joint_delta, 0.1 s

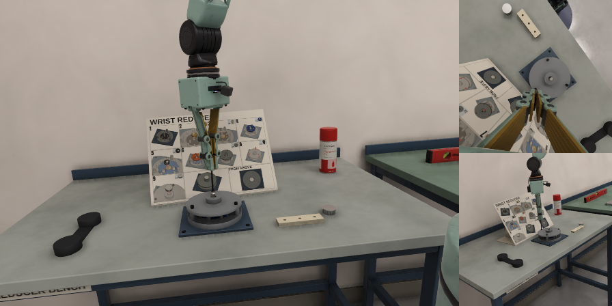R joints 55 33 114 0 33 -9, 423 -559 146, 0 0 -100, 72 69 0, 4. Torso joints 153. Base. Camera 428 221 367, -8 -97 -25, -99 9 -6

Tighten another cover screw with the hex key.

R501502500500499509496 B500500500
